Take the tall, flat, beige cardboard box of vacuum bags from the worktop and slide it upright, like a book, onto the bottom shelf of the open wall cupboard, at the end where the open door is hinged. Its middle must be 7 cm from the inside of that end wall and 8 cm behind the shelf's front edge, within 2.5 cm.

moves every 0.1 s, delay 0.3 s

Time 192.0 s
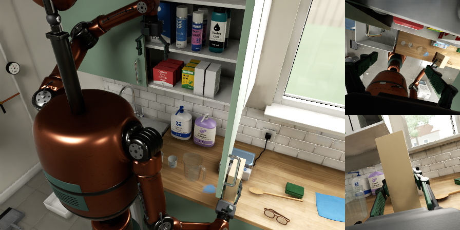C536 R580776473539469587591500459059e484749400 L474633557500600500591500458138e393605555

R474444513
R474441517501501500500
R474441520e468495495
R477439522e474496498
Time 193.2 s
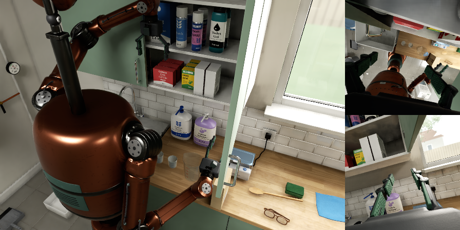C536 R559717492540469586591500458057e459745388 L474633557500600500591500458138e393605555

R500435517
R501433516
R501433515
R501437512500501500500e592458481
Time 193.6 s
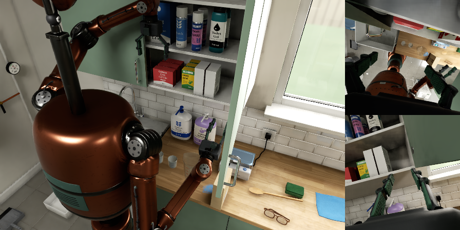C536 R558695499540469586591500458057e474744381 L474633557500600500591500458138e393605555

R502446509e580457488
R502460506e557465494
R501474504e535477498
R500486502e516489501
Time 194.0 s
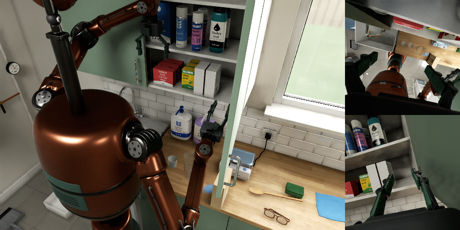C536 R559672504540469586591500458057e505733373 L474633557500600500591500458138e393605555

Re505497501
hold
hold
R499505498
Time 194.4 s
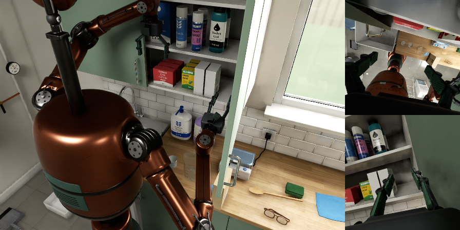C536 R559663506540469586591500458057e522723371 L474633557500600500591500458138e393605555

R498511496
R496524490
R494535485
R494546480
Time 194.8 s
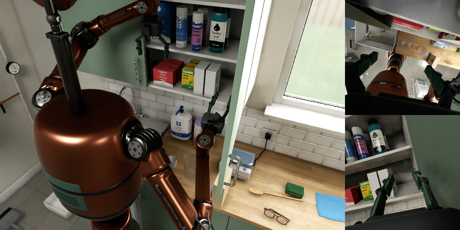C536 R559664505541469586590500457057e521723371 L474633557500600500591500458138e393605555

R495552478501499499500
R497557477
R497559476501500499540
R498560475500500500540
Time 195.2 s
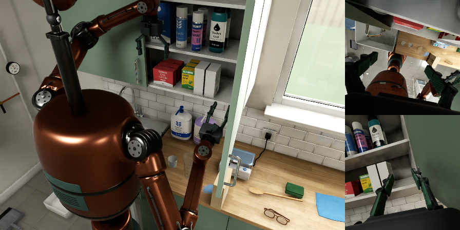C536 R557676500541469586590500457057e503733371 L474633556500600500591500458138e393605555

R498560474500500500540e434507522
R499559472500500500540
R499558471501500500540
R500557470
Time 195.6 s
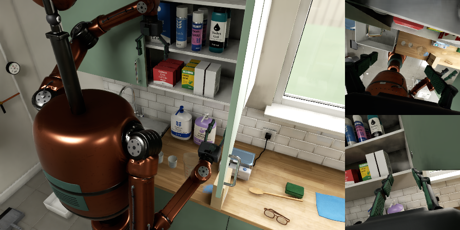C536 R556697491540468586591500458066e470742378 L474633557500600500591500458138e393605555

R501557470
R503557470
R505558470
R508558469e503502502
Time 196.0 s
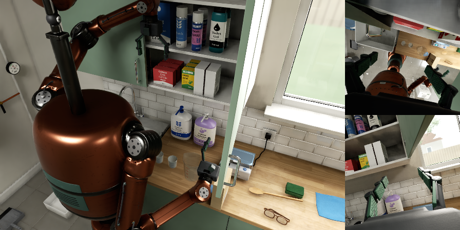C536 R556718481540467585591500458100e453742384 L474633557500600500591500458138e393605555

R510556469e508503502
R509551470e512503500
R508544473e513502499
R505532479e510502498
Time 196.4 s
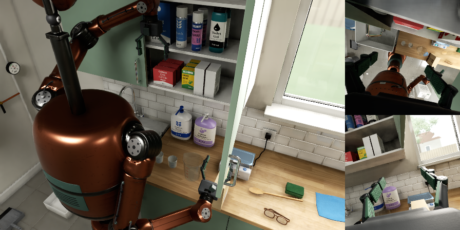C536 R558739470540467585591500458110e451742385 L474633557500600500591500458138e393605555

R503521487e507501499
R501510494e503501499
hold
hold
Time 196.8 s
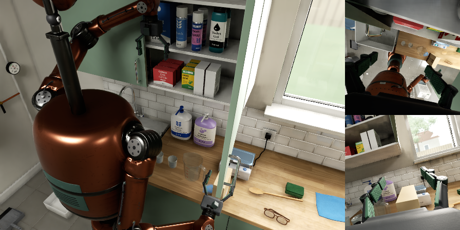C536 R561753461540466585591500458110e455743385 L474633556500600500591500458138e393605555

hold
R500504502
R501510504
R502520509499500500500
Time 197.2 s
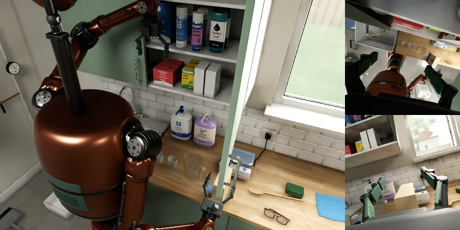C536 R561755460540467585591500458110e456744385 L474633557500600500591500458138e393605555

R504528513499499500479
R506537517
R508543519499499501500
R509546520
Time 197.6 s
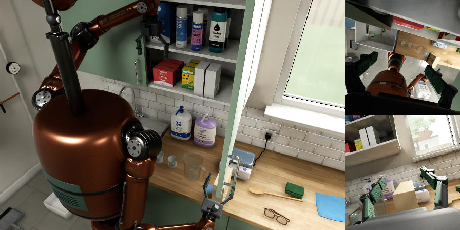C536 R561759462540467586591500458110e457744386 L474633557500600500591500458138e393605555

R509545520
R507541517
R506536513
R503528509
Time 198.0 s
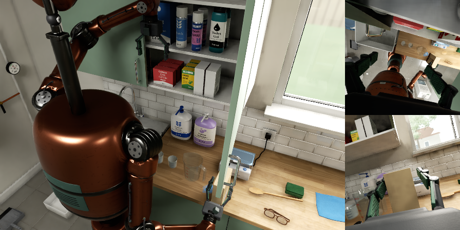C536 R564774469539468586591500459089e465748393 L474633557500600500591500458138e393605555

R502519506
R501510503
hold
hold
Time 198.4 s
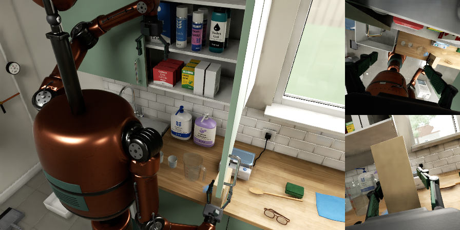C536 R566787473539468586591500459089e475750401 L474633557500600500591500458138e393605555

R500500500499500500469
R500501500
R500501501
hold
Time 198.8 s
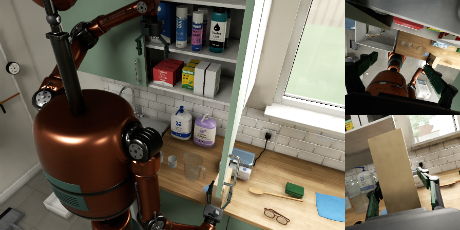C536 R566788474539468586591500459089e476751402 L474633557500600500591500458138e393605555

hold
R499500500
hold
hold
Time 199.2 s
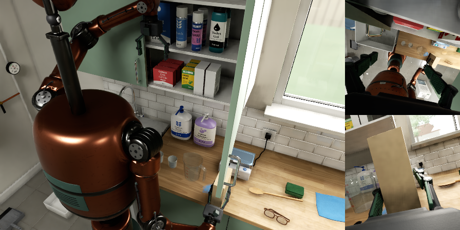C536 R566789474539469587591500459065e477751402 L474633557500600500591500458138e393605555

hold
hold
hold
R499496500
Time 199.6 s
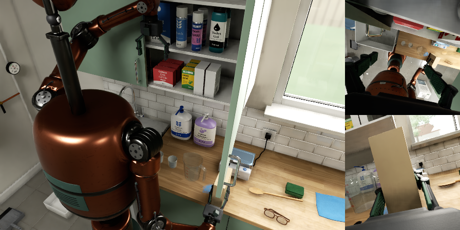C536 R566789474539469587591500459059e476751402 L474633557500600500591500458138e393605555

R499490501
R498479503e484499496
R497468505
R497462506
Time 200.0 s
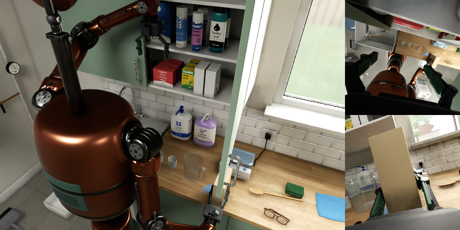C536 R566788474539469587591500459059e476751402 L474633557500600500591500458138e393605555

R498462505
R498470504
R498479502
R498489501
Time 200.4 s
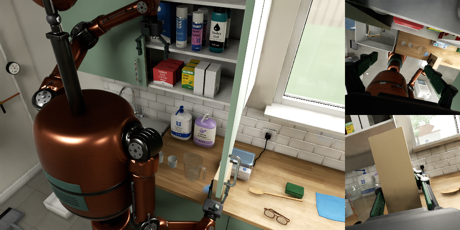C536 R565778476539470587591500459059e470750399 L474633557500600500591500458138e393605555

R499495500
R500498500
hold
hold
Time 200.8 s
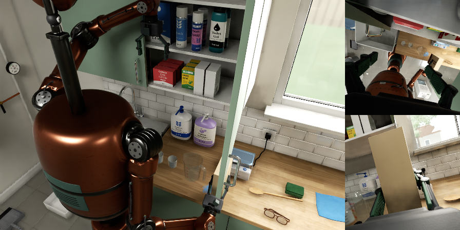C536 R565771477539469587591500459059e465749397 L474633557500600500591500458138e393605555

R500494502
R499487505
R497476512
R495466517
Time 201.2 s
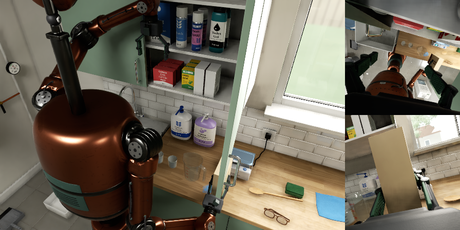C536 R565771477539469587591500459059e465749397 L474633557500600500591500458138e393605555

R495454522
R495446524
R494441524
R494440523e491498499
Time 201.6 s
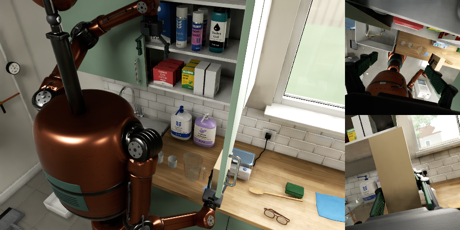C536 R564762481539469587591500459059e463748396 L474633557500600500591500458138e393605555

R494439522
R496438520
R496436521
R496436521
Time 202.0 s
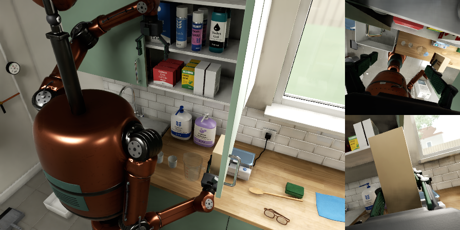C536 R562742489540470587591500459059e459747395 L474633557500600500591500458138e393605555

R497435521
R500435520501501499500
R501434519
R500434518
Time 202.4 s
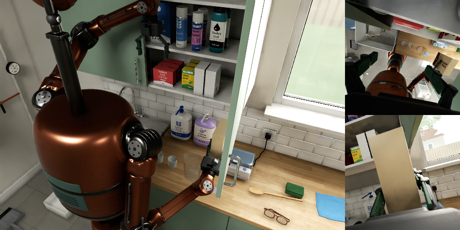C536 R561720497540470587591500458059e462747392 L474633557500600500591500458138e393605555

R500434516
R501434513
R501435511
R501437509e589456478
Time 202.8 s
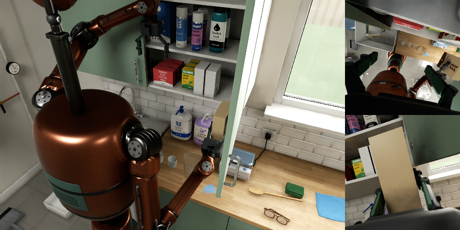C536 R561697504540469586591500458059e477746386 L474633557500600500591500458138e393605555

R500443509
R500450509
R499463507
R499474504
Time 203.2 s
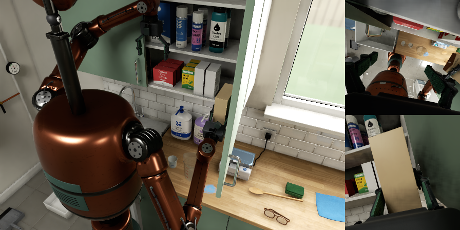C536 R562674508540469586591500458059e507735377 L474633557500600500591500458138e393605555

R499486501
hold
hold
hold
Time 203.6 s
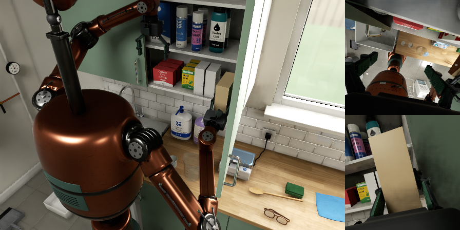C536 R562662510540469586591500458059e527722375 L474633557500600500591500458138e393605555

hold
R501499505
R503499511
R507498522
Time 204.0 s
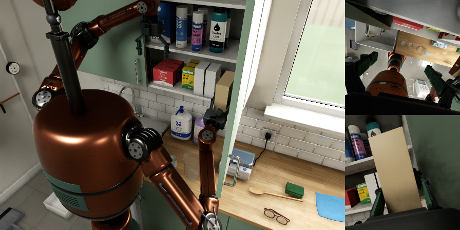C536 R562661510540469586591500458059e528721375 L474633557500600500591500458138e393605555

R511498532e524497530
R516498540
R518499543
R519499544
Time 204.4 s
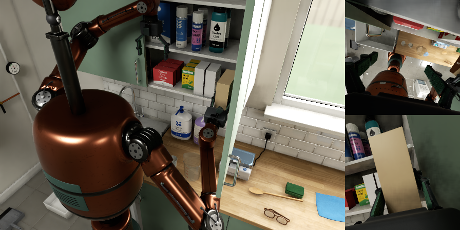C536 R564661515540468586591500458059e530721379 L474633556500600500591500458138e393605555

R519499544
R520500544e518498543
R522501543
R521501541
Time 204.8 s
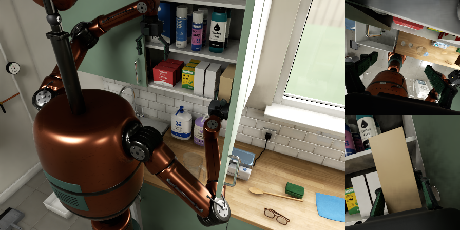C536 R570661530540468586591500458059e539721393 L474633557500600500591500458138e393605555

R518500537
R513504528
R509507519
R505510511
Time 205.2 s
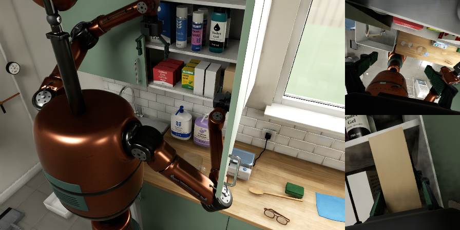C536 R578661545540468586591499458059e543722409 L474633557500600500591500458138e393605555

R502509506
R500506503
hold
hold
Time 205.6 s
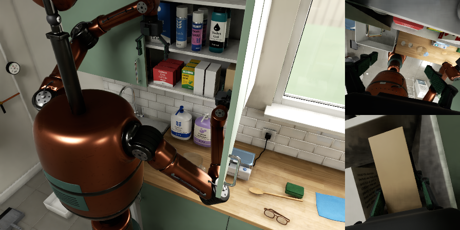C536 R581664552540468586591499458059e543724418 L474633557500600500591500458138e393605555

hold
R500500500500500501517
hold
R499500500
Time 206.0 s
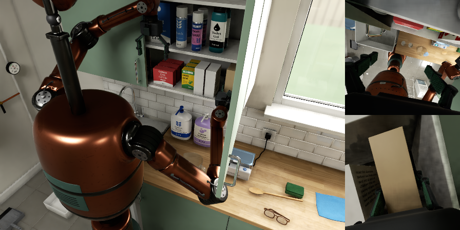C536 R581665553540468586591500458059e541725419 L474633557500600500591500458138e393605555

hold
hold
hold
R499500497
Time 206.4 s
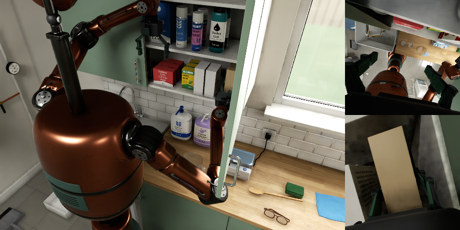C536 R581665553540469586591500458076e541725419 L474633557500600500591500458138e393605555

R496499493
R492499484
R486499473e499497471
R480499461
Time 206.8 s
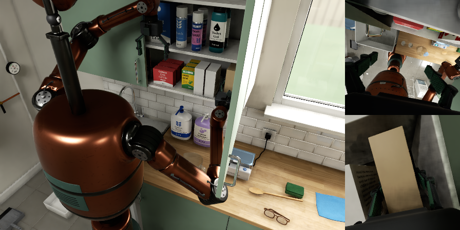C536 R581665553540469586591500458076e541725419 L474633557500600500591500458138e393605555

R474497450
R471496445
R469496444e482497444
R470496449500500499500e480497448
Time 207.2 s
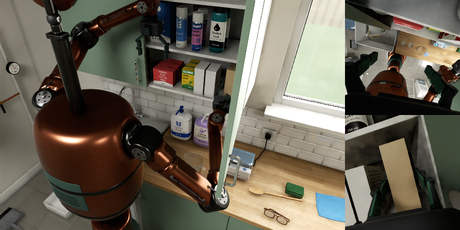C536 R576665542541469586591500458076e541724410 L474633557500600500591500458138e393605555

R472497455e477498455
R478499465e477501466
R484500474e480503476
R491500484e486504486
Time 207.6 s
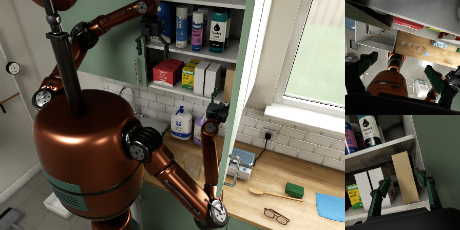C536 R566664523540470586591500458076e536723390 L474633557500600500591500458138e393605555

Re493503494
hold
R499499500
hold
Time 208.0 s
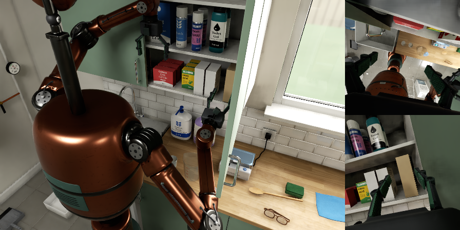C536 R560664515540469586591500458076e529723380 L474633557500600500591500458138e393605555

hold
hold
hold
hold
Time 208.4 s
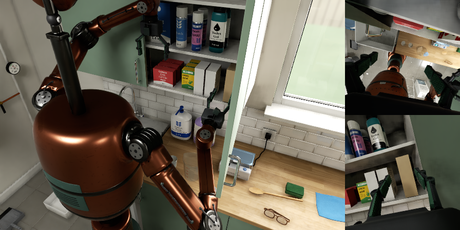C536 R560664514540469586591500458076e529723379 L474633557500600500591500458138e393605555

R500500500
hold
hold
hold
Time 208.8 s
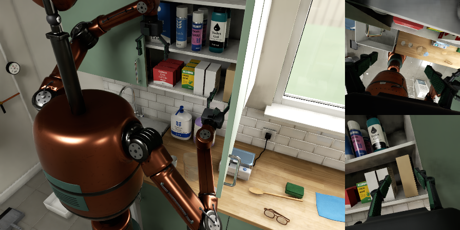C536 R560664514540469586591500458076e529723379 L474633557500600500591500458138e393605555

hold
hold
hold
hold
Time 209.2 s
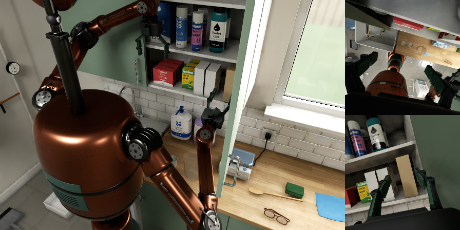C536 R560664514540469586591500458076e529723379 L474633557500600500591500458138e393605555

hold
hold
hold
hold
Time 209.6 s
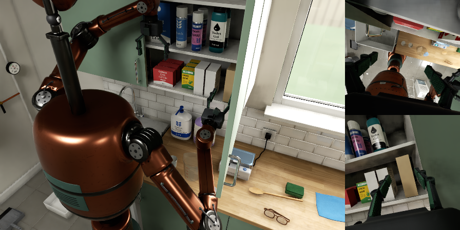C536 R560664514540469586591500458076e529723379 L474633557500600500591500458138e393605555

done
